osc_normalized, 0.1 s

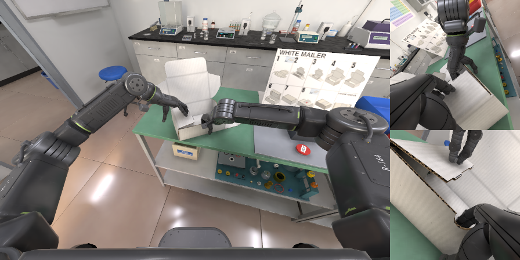R 548 -57 815, -2 0 -100, 92 39 -2, 41, tips 13 13 104, 17 70 105, 3 63 105, -11 59 102, -23 61 92. L 544 86 897, 3 -8 -100, -32 94 -8, 81, tips 13 10 103, 18 -88 105, 3 -93 105, -10 -90 102, -24 -88 86. Base. Head 0 48. Camera 129 1 1275, 67 0 -74, 0 -100 0

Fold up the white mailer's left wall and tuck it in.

[0.000, 0.000, 0.000, 0.000, 0.000, 0.000, 0.06, 0.000, 0.000, 0.000, 0.000, 0.000, 0.000, 0.000, 0.000, 0.000, 0.000, 0.000, 0.000, 0.000, 0.000, 0.000, 0.032, 0.008, 0.003, 0.000, 0.000, 0.000, -1.00, 0.000, 0.000, 0.000, 0.000, 0.000, 0.000, 0.000, 0.000, 0.000, 0.000, 0.000, 0.000, 0.000, 0.000, 0.000, 0.000, 0.000, 0.000, 0.000, 0.000]
